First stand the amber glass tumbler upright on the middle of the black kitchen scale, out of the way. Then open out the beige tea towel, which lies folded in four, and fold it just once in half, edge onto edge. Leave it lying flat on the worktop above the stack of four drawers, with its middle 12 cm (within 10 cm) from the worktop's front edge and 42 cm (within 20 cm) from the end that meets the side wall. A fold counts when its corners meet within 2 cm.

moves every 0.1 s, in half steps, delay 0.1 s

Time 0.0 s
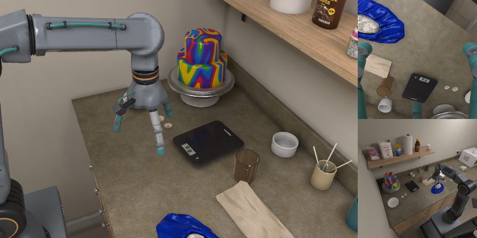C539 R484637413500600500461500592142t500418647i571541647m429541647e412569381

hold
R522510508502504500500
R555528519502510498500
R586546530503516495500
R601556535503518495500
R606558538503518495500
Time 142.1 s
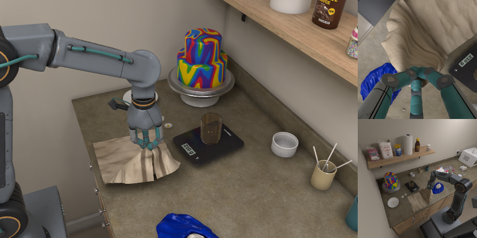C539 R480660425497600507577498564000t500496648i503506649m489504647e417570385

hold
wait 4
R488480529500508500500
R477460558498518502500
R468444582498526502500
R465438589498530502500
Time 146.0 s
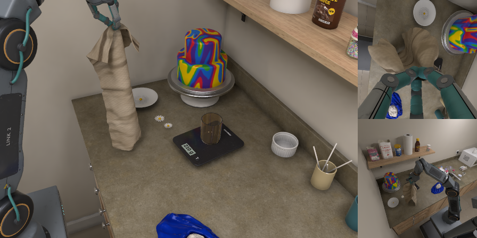C539 R455598487514595527598482511000t500496648i503506649m489504647e414575408

hold
hold
hold
hold
hold
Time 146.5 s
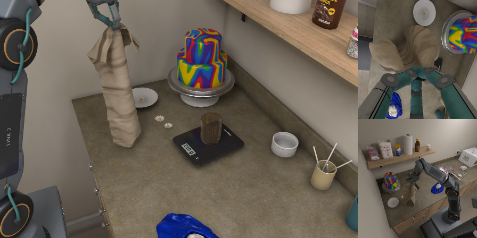C539 R456598487514595527598482511000t500496648i503506649m489504647e414575408

hold
hold
hold
hold
hold
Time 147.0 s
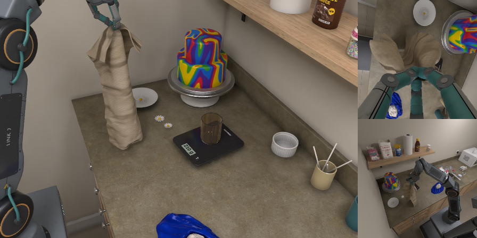C539 R456598487514595527598482511000t500496648i503506649m489504647e414575408

hold
hold
hold
hold
hold
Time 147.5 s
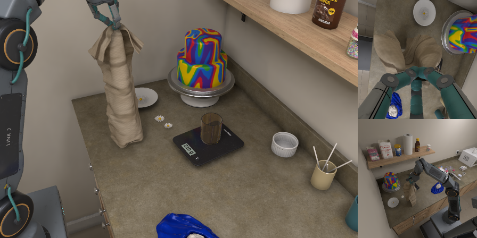C539 R456598487514595527598482511000t500496648i503506649m489504647e414575408

hold
hold
R494506501501514504500
R487516505502528510500
R486532501498534513500
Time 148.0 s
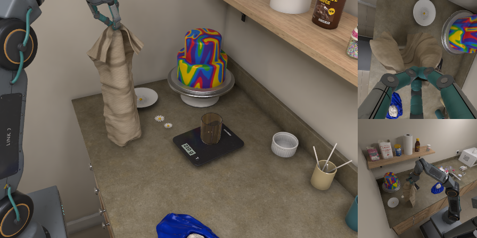C539 R455599487514595527598483508000t500496648i503505649m489504647e414575408

R492546491493530514500
R506560478484520513500
R514568467478510515500
R521574455476504513500
R524576446478500511500
